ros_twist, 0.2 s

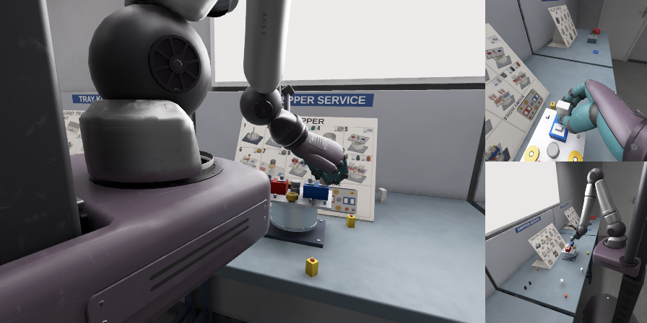R 451 -54 147, 55 15 -82, 28 -96 1, 9, tips 16 34 124, 23 59 125, 4 58 124, -10 43 56, -22 42 51. Base. Camera -107 -240 311, 78 58 -23, 60 -80 1

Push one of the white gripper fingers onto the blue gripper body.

twist: {linear: {x: -0.001, y: -0.002, z: -0.013}, angular: {x: 0.00, y: 0.00, z: 0.00}}
gripper: {position: 0.000}
thumb: {thumb_x: 0.000, thumb_y: 0.000, thumb_z: 0.000}
index: {index_x: 0.000, index_y: 0.000, index_z: 0.000}
middle: {middle_x: 0.000, middle_y: 0.000, middle_z: 0.000}
ring: {ring_x: 0.000, ring_y: 0.000, ring_z: 0.000}
little: {little_x: 0.000, little_y: 0.000, little_z: 0.000}
cmd_vel: {linear: {x: 0.000, y: 0.000}, angular: {z: 0.00}}
